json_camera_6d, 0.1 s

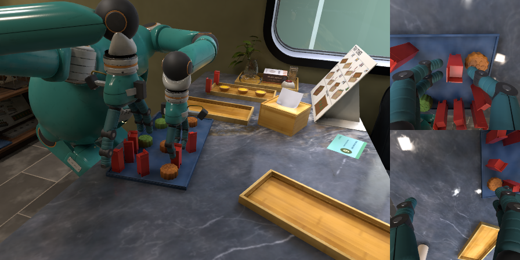R -139 23 565, -4 89 46, 33 -42 84, 126, tips 0 -75 146, 12 74 147, -12 74 147. L -53 52 774, -4 89 46, -28 43 -86, 40, tips 0 29 146, 12 -28 147, -12 -28 147. Base. Camera 472, 4 -89 -46
{"right": {"position": [-0.139, 0.023, 0.565], "rotation": [-0.942, -0.184, 0.279, 0.333, -0.420, 0.844], "gripper": 0.126, "thumb": [0.000, -0.075, 0.146], "index": [0.012, 0.074, 0.147], "middle": [-0.012, 0.074, 0.147]}, "left": {"position": [-0.053, 0.052, 0.774], "rotation": [0.960, 0.163, -0.228, -0.277, 0.430, -0.859], "gripper": 0.040, "thumb": [0.000, 0.029, 0.146], "index": [0.012, -0.028, 0.147], "middle": [-0.012, -0.028, 0.147]}, "base": [0.000, 0.000, 0.000]}

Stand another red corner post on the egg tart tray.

{"right": {"position": [-0.139, 0.023, 0.565], "rotation": [-0.942, -0.184, 0.279, 0.332, -0.420, 0.844], "gripper": 0.126, "thumb": [0.000, -0.075, 0.146], "index": [0.012, 0.074, 0.147], "middle": [-0.012, 0.074, 0.147]}, "left": {"position": [-0.054, 0.057, 0.776], "rotation": [0.960, 0.163, -0.229, -0.278, 0.429, -0.859], "gripper": 0.040, "thumb": [0.000, 0.029, 0.146], "index": [0.012, -0.028, 0.147], "middle": [-0.012, -0.029, 0.147]}, "base": [0.000, 0.000, 0.000]}
